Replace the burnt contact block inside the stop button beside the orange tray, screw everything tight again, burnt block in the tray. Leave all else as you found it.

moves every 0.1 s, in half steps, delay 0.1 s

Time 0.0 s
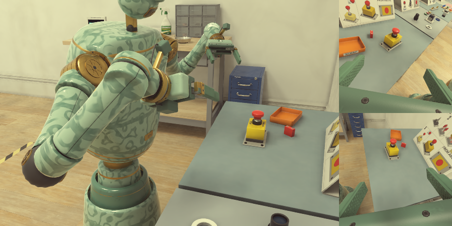C522 R515561421561546565579465451110e432587394 L559571568517543411403492478110e507603635

hold
B499500496
B496501485
B493501471
R497498501 L497498501 B490502458
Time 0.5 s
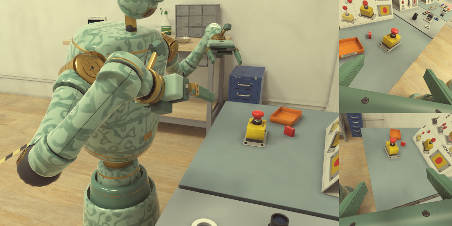C522 R511561420563546563578465448110e428587395 L559571566514543411402492481110e509603634

B487503446
B485503437
B483503432
B482504429
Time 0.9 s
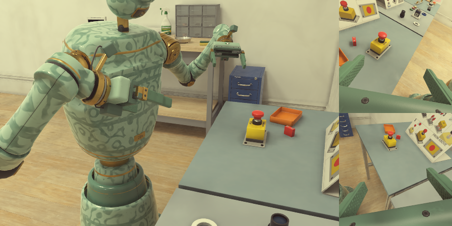C522 R486561414573546551568465435110e403587403 L559571549498543410400492498110e520603626

B483504430
B484503433
B485503439
B488503450
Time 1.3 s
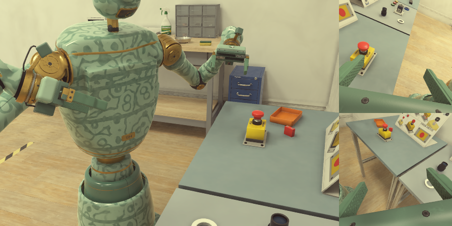C522 R455561412582546535553465423110e371587419 L554571529479543412402492519110e532603613

B491502462
B494501475
hold
hold
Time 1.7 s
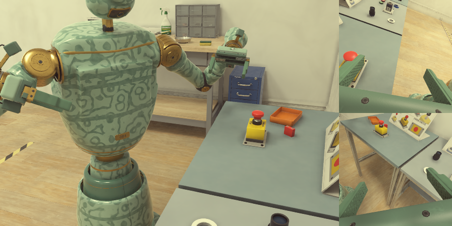C522 R440561414585546526544465418110e354587432 L551571520471543415405492529110e538603604

hold
hold
hold
hold
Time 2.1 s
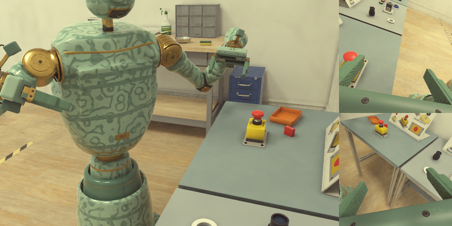C522 R440561414585546526545465418110e354587432 L551571521471543415405492529110e539603604

hold
L508508489508504489495
L518516478518508478491
L522518476523510474500
L522516476522512476495
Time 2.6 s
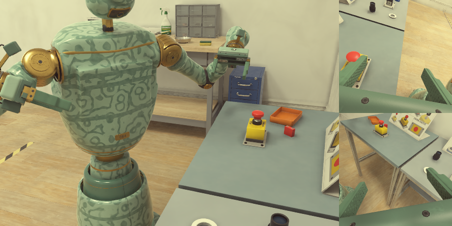C522 R440561414585546526545465418110e354587432 L553573518472551419405498531101e543598605

L522516476522512476500
L522518476522512476496
L521516477522514476500
L523516478523514478495
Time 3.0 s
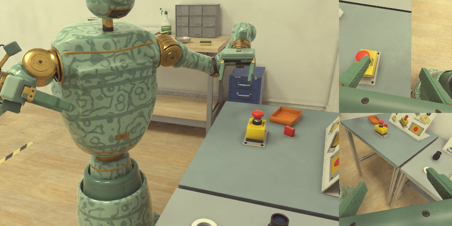C522 R440561414585546526545465418110e354587432 L558577512476569432409509541092e553583604

L523516478523514478500
L522514476523516478495
L522514476524516481500
L523514478524516481496
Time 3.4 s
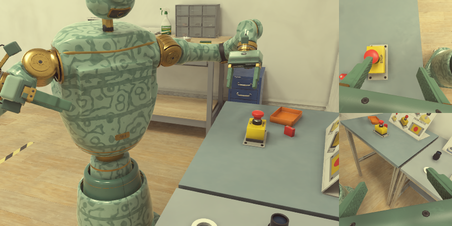C522 R440561414585546526545465418110e354587432 L563581507482584449417515554082e561565600

L523514478524518481500
L521512477523518483495
L521512477524518485500
L522512480525518486496
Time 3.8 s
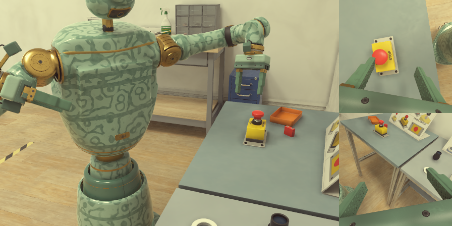C522 R440561414585546526545465418110e354587432 L568584501488594467428514567073e566546590

L525512479525518486500
L523512478525518486495
L523510478525520486500
L520510479524518490500
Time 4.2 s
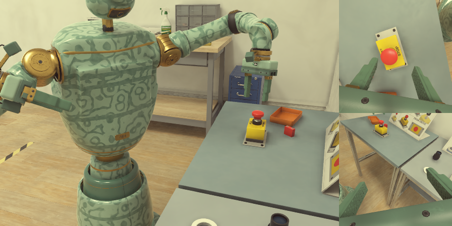C522 R440561414585546526545465418110e354587432 L573587496495599488439506579064e567530575

L511506488514510494500
L504500497504504497500
hold
hold
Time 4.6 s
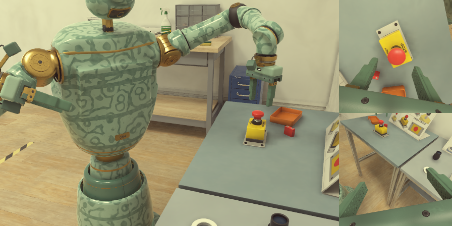C522 R440561414585546526545465418110e354587432 L576589493500600500447499585064e567524565

hold
hold
hold
hold
hold
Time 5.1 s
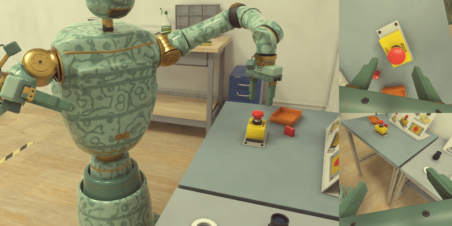C522 R440561414585546526545465418110e354587432 L576588493500600500447500585064e567525565

L498498499500534500500
L497498501500570500500e500500500
L499498502500582500500
L501500503500580500500
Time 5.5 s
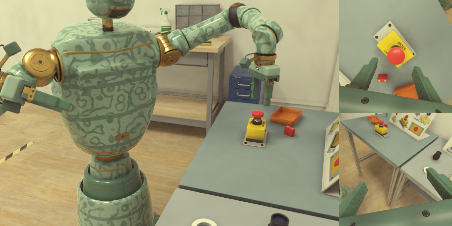C522 R440561414585546526545465418110e354587432 L575588493500600500478500598064e567524565

L500500500500580500500e500500500
L498502499499578502491
L496516500499562502500
L494530499498546499493
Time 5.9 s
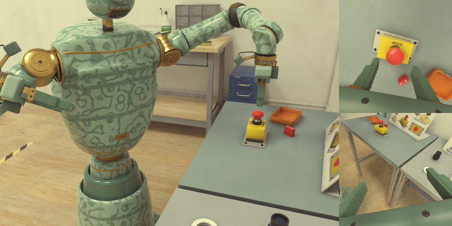C522 R440561414585546526545465418110e354587432 L575589493500600500536501593055e567524565

L496544500498538499500
L497550501500534500500
L497544501500520500500
L499530502
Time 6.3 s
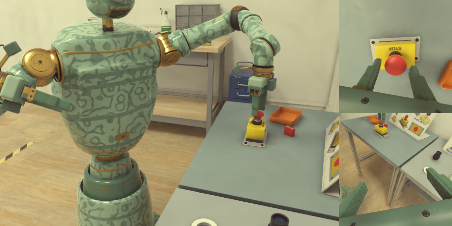C522 R440561414585546526545465418110e354587432 L574599493500600499561500580052e568527564

L499514502
hold
L500500500500500500500
L499500502500500500474
L499498502
hold
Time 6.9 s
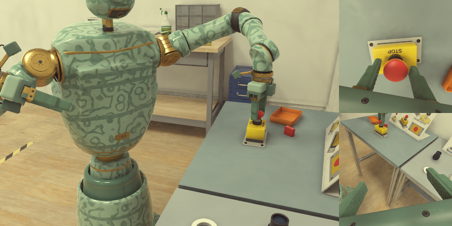C522 R440561414585546526545465418110e354587432 L574602493500600499561501579052e569529563

hold
hold
hold
L500500500500494500500e503508504
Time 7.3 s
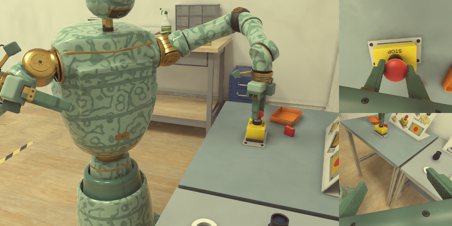C522 R440561414585546526545465418110e354587432 L574602493500600499561501579037e569528563

L500500500500456500500
L500500500500416500500
L500500500500398500500
L500500500500394500500e503506504
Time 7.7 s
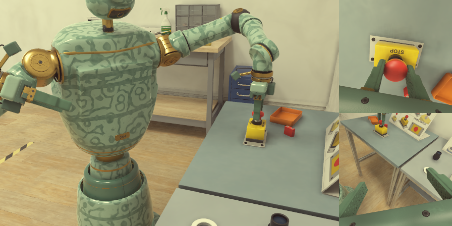C522 R440561414585546526545465418110e354587432 L574602493500600499533501594037e569529564

L500500500500394500500
L500500500500396500500
L500500500500396500500e503508504
L500500500500394500500
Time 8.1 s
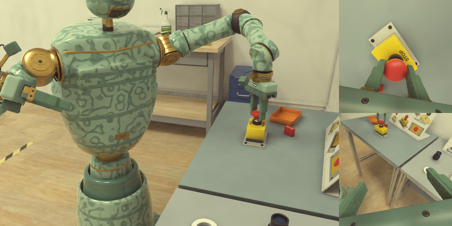C522 R440561414585546526545465418110e354587432 L574602493500600499455501589037e569530564

L499500502500396500500
L499500502500396500500e502506505
L499500502500396500500
L499500502500396500500
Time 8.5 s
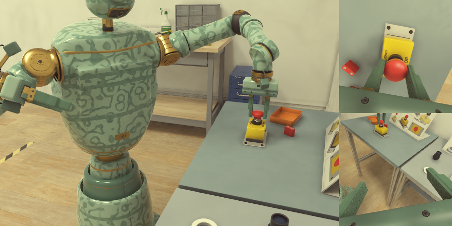C522 R440561414585546526545465418110e354587432 L574602493500600499404500529037e570532564

L499500502500394500500e502506501
L499500502500396500500
L499500502500396500500e503510504
L499500502500396500500
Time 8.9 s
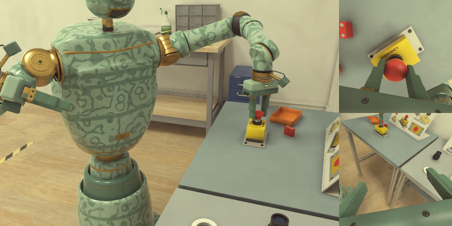C522 R440561414585546526545465418110e354587432 L574602493500600499412500452037e570532565

L499500502500396500500
L499500502500396500500
L499498502500396500500e504512502
L499498502500396500500
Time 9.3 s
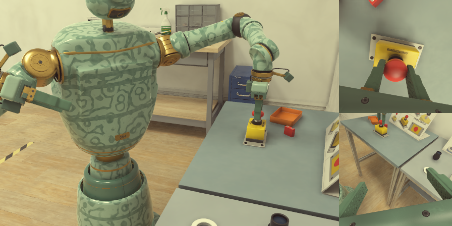C522 R440561414585546526545465418110e354587432 L574602493500600499474499404037e570534565

L499498502500396500500
L500498500500396500500
L500498500500396500500
L500498500500396500500e503510504
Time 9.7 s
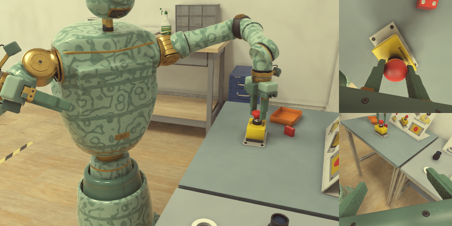C522 R440561414585546526545465418110e354587432 L574602493500600499551499414037e571535565

L500498500499396502500
L500498500499396502500
L500498500500396500500
L500498500500404500511e503510499
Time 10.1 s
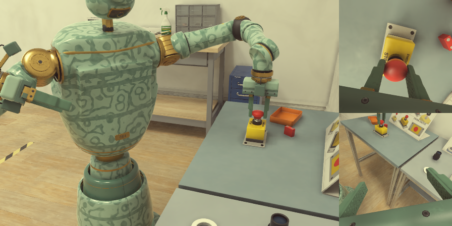C522 R440561414585546526545465418110e354587432 L574602493500600499597500477037e571537566

L500498500500440500500
hold
hold
L499500502499500502500
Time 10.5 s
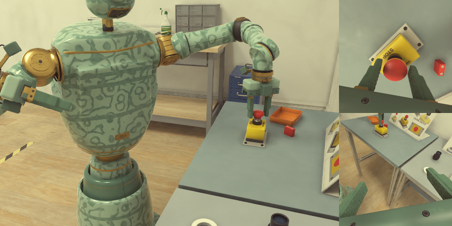C522 R440561414585546526545465418110e354587432 L575602493500600499597500523048e571538565

hold
L499500502500500500500
hold
hold
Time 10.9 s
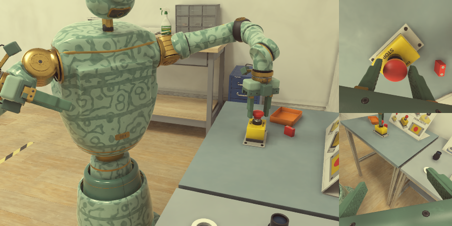C522 R440561414585546526545465418110e354587432 L574602493500600499597500523048e571538566

L500498500500544500500
L500498500500588500500
L500500500500600500500
L499500502500602500500e499496497
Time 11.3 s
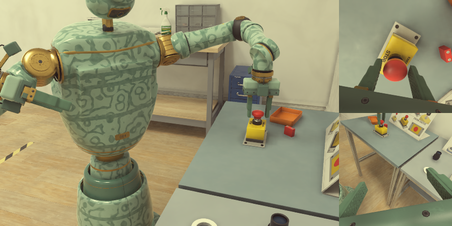C522 R440561414585546526545465418110e354587432 L574602493500600499598500481048e571537565

L499498502498602499500
L499498502498602499500
L500498500500602500500e499496497
L500500500500604500500
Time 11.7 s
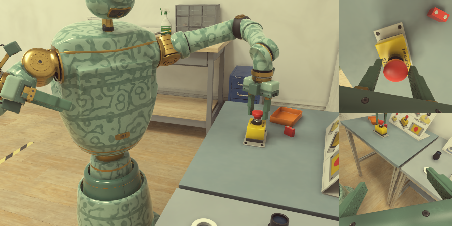C522 R440561414585546526545465418110e354587432 L574602493500600499557499418048e571535566

L500500500500602500500
L499498502498602499500
L499498502498602499500e498494499
L500498500501602498500
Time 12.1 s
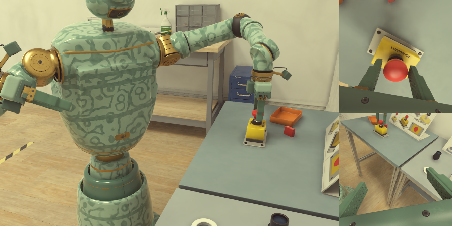C522 R440561414585546526545465418110e354587432 L574602493500600499481499402048e570534565

L500500500501602498500e499496497
L499500502500602500500
L499500502500602500500
L500498500500602500500e500500500
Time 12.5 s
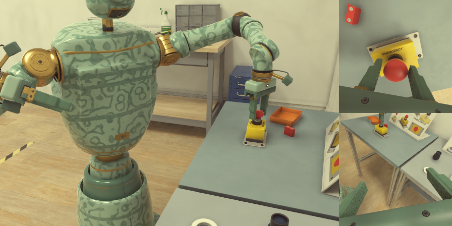C522 R440561414585546526545465418110e354587432 L574602493500600499417500444048e570533565

L500498500500602500500
L499500502500602500500
L499498502500602500500
L500498500500602500500
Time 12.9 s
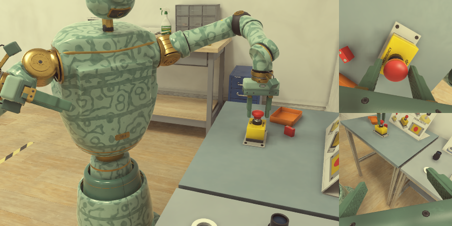C522 R440561414585546526545465418110e354587432 L574602493500600499402501518048e570532564

L500498500500602500500e500500500
L500500500500602500500
L499500502500602500500
L499498502500602500500
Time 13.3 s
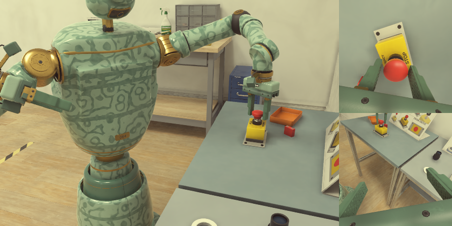C522 R440561414585546526545465418110e354587432 L575602493500600499444501583048e569531564

L499498502500602500500e500500500
L500498500500602500500
L500500500500602500500
L499500502500602500500
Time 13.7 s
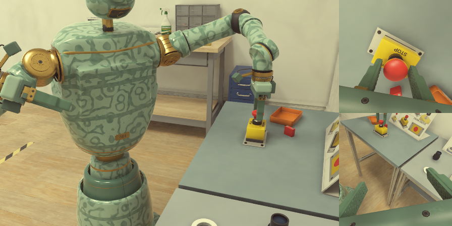C522 R440561414585546526545465418110e354587432 L575602493500600499519501598048e569530564

L499498502500602500500e500500500
L500498500500596500500
L500500500500558500500
hold
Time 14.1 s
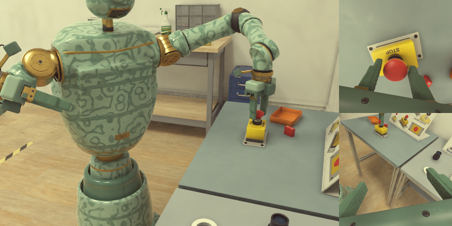C522 R440561414585546526545465418110e354587432 L575602493500600498579501562048e569529564

hold
L499500502500500500477
hold
hold
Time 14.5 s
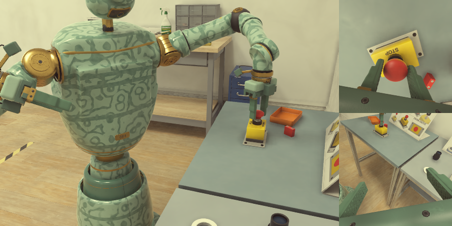C522 R440561414585546526545465418110e354587432 L574602493500600498581501559038e569529564

hold
L500498500500492500500
L500498500500456500500
L500498500500418500500e503508499
